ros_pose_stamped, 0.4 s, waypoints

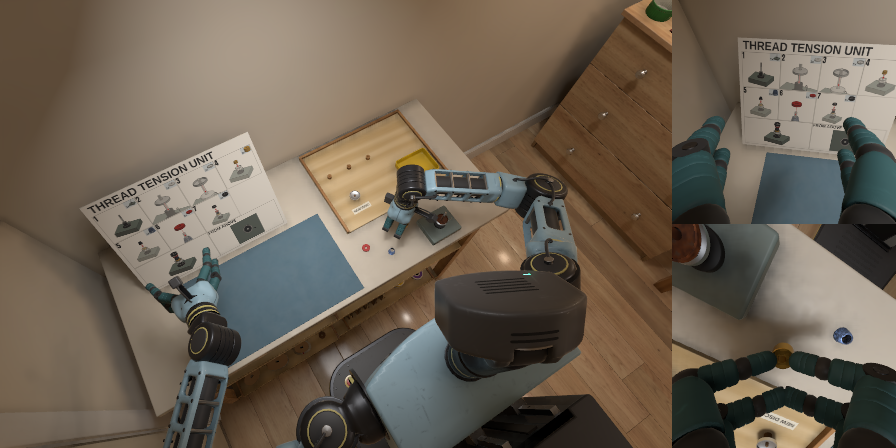R 414 -183 802, 0 0 -100, -50 86 0, 9, tips 19 -13 109, 19 12 107, -19 5 108, -19 -4 108. L 479 361 1010, 88 9 -47, 11 -99 0, 112, tips 19 66 131, 19 -66 131, -19 -66 131, -19 66 131. Base. Camera 97 206 1822, 36 -21 -91, -51 -86 0
right_pose: {position: {x: 0.4140, y: -0.1829, z: 0.8018}, orientation: {x: 0.261, y: -0.965, z: 0.000, w: 0.002}}
right_gripper: {position: 0.0089}
right_thumb: {thumb_x: 0.0185, thumb_y: -0.0133, thumb_z: 0.1088}
right_index: {index_x: 0.0186, index_y: 0.0118, index_z: 0.1074}
right_middle: {middle_x: -0.0186, middle_y: 0.0048, middle_z: 0.1083}
right_ring: {ring_x: -0.0186, ring_y: -0.0041, ring_z: 0.1080}
left_pose: {position: {x: 0.4794, y: 0.3607, z: 1.0103}, orientation: {x: -0.856, y: -0.047, z: -0.514, w: 0.026}}
left_gripper: {position: 0.1117}
left_thumb: {thumb_x: 0.0185, thumb_y: 0.0661, thumb_z: 0.1311}
left_index: {index_x: 0.0186, index_y: -0.0661, index_z: 0.1310}
left_middle: {middle_x: -0.0186, middle_y: -0.0661, middle_z: 0.1310}
left_ring: {ring_x: -0.0186, ring_y: 0.0661, ring_z: 0.1310}
base: {forward: 0.0000, left: 0.0000, turn_left: 0.000}

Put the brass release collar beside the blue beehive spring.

right_pose: {position: {x: 0.4159, y: -0.1780, z: 0.7746}, orientation: {x: 0.261, y: -0.965, z: 0.000, w: -0.001}}
right_gripper: {position: 0.0000}
right_thumb: {thumb_x: 0.0185, thumb_y: -0.0115, thumb_z: 0.1076}
right_index: {index_x: 0.0186, index_y: 0.0088, index_z: 0.1064}
right_middle: {middle_x: -0.0186, middle_y: 0.0027, middle_z: 0.1067}
right_ring: {ring_x: -0.0186, ring_y: -0.0015, ring_z: 0.1065}
left_pose: {position: {x: 0.4795, y: 0.3606, z: 1.0102}, orientation: {x: -0.856, y: -0.046, z: -0.515, w: 0.025}}
